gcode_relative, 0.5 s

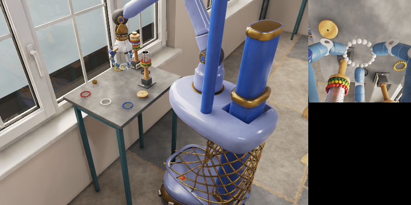R 407 252 956, 0 1 -100, 98 -19 0, 48, tips 0 -33 136, 28 15 135, -27 15 134. Base. Camera -609 892 1609, 62 -51 -60, -64 -76 -2

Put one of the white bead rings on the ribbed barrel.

G91 G1 X-3.2 Y-28.8 Z60.4 A-0.2 B-0.3 C1.3 S32.7
M100 (index) 0.0 1.5 0.3
M100 (middle) -0.6 -1.0 0.3
